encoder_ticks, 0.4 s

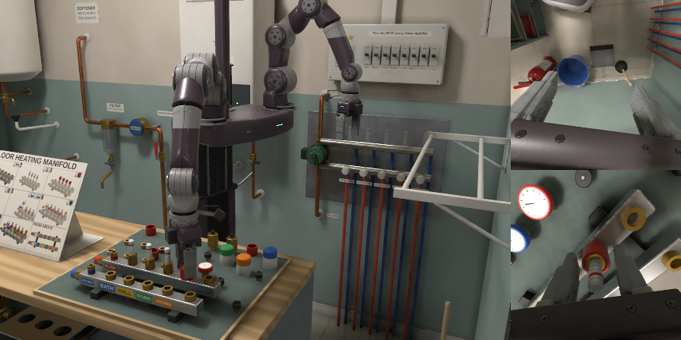R joints 52 64 20 65 0 31 60, 355 -560 948, 0 0 -100, 93 -37 0, 46. L joints 15 -1 38 116 0 27 -15, 324 256 1153, 0 0 -100, 0 100 0, 94. Torso joints 915. Base. Camera 1166 -1248 1505, -62 73 -28, 76 65 0
2635,2779,2280,2785,2050,2396,2730,46,2216,2031,2484,3373,2049,2353,1880,94,915,0,0,2048

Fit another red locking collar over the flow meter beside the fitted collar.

2634,2721,2285,2825,2050,2409,2731,46,2217,2031,2484,3373,2049,2352,1879,94,915,0,0,2048
